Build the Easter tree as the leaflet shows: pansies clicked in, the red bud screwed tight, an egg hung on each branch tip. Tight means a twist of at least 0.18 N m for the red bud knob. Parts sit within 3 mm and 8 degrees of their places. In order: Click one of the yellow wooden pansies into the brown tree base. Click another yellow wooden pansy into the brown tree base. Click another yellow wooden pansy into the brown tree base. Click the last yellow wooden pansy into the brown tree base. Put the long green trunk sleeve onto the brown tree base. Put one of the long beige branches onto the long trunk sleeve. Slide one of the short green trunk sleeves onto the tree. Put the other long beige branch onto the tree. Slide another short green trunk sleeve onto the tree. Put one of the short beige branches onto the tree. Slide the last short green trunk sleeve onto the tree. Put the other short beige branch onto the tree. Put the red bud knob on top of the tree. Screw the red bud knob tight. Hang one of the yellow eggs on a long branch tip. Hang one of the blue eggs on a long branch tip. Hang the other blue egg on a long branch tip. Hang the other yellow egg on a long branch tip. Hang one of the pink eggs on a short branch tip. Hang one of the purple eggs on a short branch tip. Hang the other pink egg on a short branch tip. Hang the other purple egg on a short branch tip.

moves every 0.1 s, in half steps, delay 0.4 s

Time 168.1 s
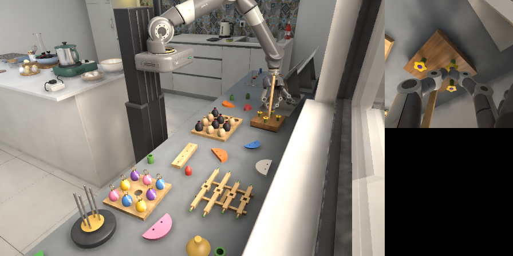C529 R605646566498597475599506515000t500488676i530624657m500508678r470625657e545502593

R492514499i500492506m500478489r500491507
R492516499i500492506r500492506
Ri500492506r500492506
Ri500492505r500492505
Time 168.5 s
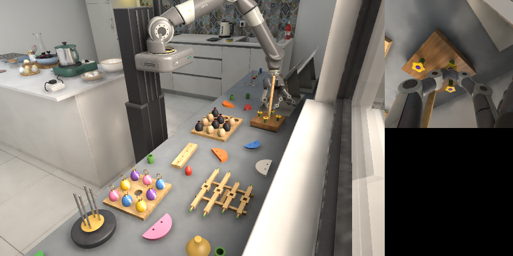C529 R606646566499597475599505515000t500489675i530621661m500506677r470621660e545502593

Ri500492505r500492505
Ri500492505r500495503
Ri500492505r500494503
R492514499i500493504r500495503
